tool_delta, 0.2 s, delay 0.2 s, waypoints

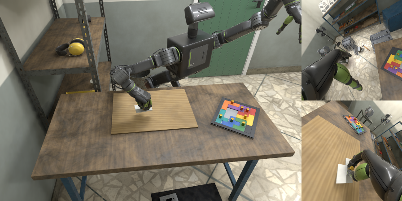R -42 754 838, 0 100 1, 99 0 -13, 5, tips 16 36 124, 23 56 124, 7 57 125, -10 42 56, -22 41 51. L 672 423 978, -1 100 0, -54 0 84, 96, tips 15 12 123, 21 -106 124, 4 -106 125, -13 -107 122, -28 -104 102. Base. Camera 1687, 0 64 76, 100 1 0

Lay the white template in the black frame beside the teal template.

R493566498500500530495t500513495i499495498m499492496r499500500l501499501 L500499500500499500500 B500500500
